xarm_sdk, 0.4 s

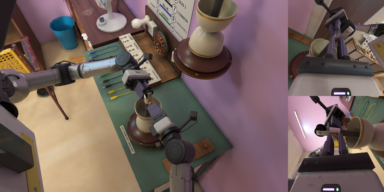R 481 56 272, 0 100 -6, 35 -6 -93, 16. L 480 130 273, 1 -100 -1, -89 -1 45, 12. Base. Camera 308 -250 866, 23 52 -83, 90 -43 -2
right.set_servo_cartesian([481.1, 56.3, 271.9, -94.0, -20.7, 1.4])
right.set_gripper_position(141)
left.set_servo_cartesian([480.2, 130.0, 272.6, 90.9, -63.2, -0.5])
left.set_gripper_position(106)
base.move(0.0, 0.0, 0.0)

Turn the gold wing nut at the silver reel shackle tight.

right.set_servo_cartesian([481.1, 68.0, 271.8, -93.8, -13.7, 0.7])
left.set_servo_cartesian([479.7, 129.8, 272.4, 91.4, -76.8, -1.0])
left.set_gripper_position(0)
base.move(0.1, 0.0, 0.0)
